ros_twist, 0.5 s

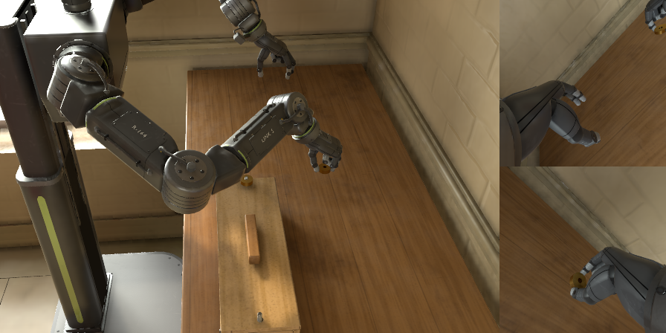R 599 -191 104, 1 0 -100, 100 -2 1, 14, tips 13 21 104, 13 57 105, 6 38 53, -8 35 48, -18 35 43. L 510 113 193, 0 0 -100, -99 12 0, 60, tips 12 -3 104, 20 -75 106, 6 -76 105, -8 -34 55, -18 -33 50. Base. Camera 349 -1167 893, 6 78 -62, 100 -7 0

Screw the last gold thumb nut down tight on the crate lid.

right_twist: {linear: {x: -0.049, y: -0.166, z: 0.065}, angular: {x: 0.01, y: 0.01, z: -0.13}}
right_gripper: {position: 0.000}
right_thumb: {thumb_x: 0.000, thumb_y: 0.000, thumb_z: 0.000}
right_index: {index_x: 0.000, index_y: 0.000, index_z: 0.000}
right_middle: {middle_x: 0.000, middle_y: 0.000, middle_z: 0.000}
right_ring: {ring_x: 0.000, ring_y: 0.002, ring_z: -0.002}
right_little: {little_x: 0.000, little_y: 0.000, little_z: 0.000}
left_twist: {linear: {x: 0.000, y: -0.001, z: 0.000}, angular: {x: 0.00, y: 0.00, z: 0.00}}
left_gripper: {position: 0.060}
left_thumb: {thumb_x: 0.000, thumb_y: 0.000, thumb_z: 0.000}
left_index: {index_x: 0.000, index_y: 0.000, index_z: 0.000}
left_middle: {middle_x: 0.000, middle_y: 0.000, middle_z: 0.000}
left_ring: {ring_x: 0.000, ring_y: 0.000, ring_z: 0.000}
left_little: {little_x: 0.000, little_y: 0.000, little_z: 0.000}
cmd_vel: {linear: {x: 0.000, y: 0.000}, angular: {z: 0.000}}
